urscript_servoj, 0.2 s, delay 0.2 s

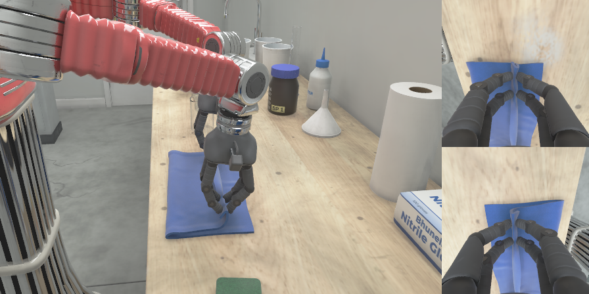R joints 93 47 -110 82 -82 76 36, 540 -329 945, -11 1 -99, -99 4 11, 3, tips 18 -12 147, 18 7 148, -18 8 148, -18 -11 148. L joints 85 -9 -100 47 -83 83 52, 551 -89 946, -11 0 -99, 99 -4 -11, 3, tips 18 8 148, 18 -11 148, -18 -10 147, -18 9 147. Torso joints 515. Camera 443 -933 1353, 14 89 -44, 99 -15 1
servoj([1.6316, 0.8163, -1.9248, 1.4320, -1.4300, 1.3330, 0.6236]) # right
rq_move(249) # right
set_thumb([0.018, -0.012, 0.147]) # right
set_index([0.018, 0.007, 0.148]) # right
set_middle([-0.018, 0.008, 0.148]) # right
set_ring([-0.018, -0.011, 0.148]) # right
servoj([1.4879, -0.1501, -1.7382, 0.8154, -1.4546, 1.4491, 0.9150]) # left
rq_move(249) # left
set_thumb([0.018, 0.008, 0.148]) # left
set_index([0.018, -0.011, 0.148]) # left
set_middle([-0.018, -0.010, 0.147]) # left
set_ring([-0.018, 0.009, 0.147]) # left
set_torso([0.515])

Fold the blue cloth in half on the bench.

servoj([1.5943, 0.7825, -1.9230, 1.3661, -1.4313, 1.3099, 0.5950]) # right
rq_move(230) # right
set_thumb([0.018, -0.022, 0.147]) # right
set_index([0.018, 0.019, 0.147]) # right
set_middle([-0.018, 0.019, 0.147]) # right
set_ring([-0.018, -0.020, 0.147]) # right
servoj([1.4565, -0.1896, -1.7481, 0.7135, -1.4664, 1.4310, 0.8561]) # left
rq_move(232) # left
set_thumb([0.018, 0.020, 0.148]) # left
set_index([0.018, -0.020, 0.147]) # left
set_middle([-0.018, -0.021, 0.147]) # left
set_ring([-0.018, 0.020, 0.147]) # left
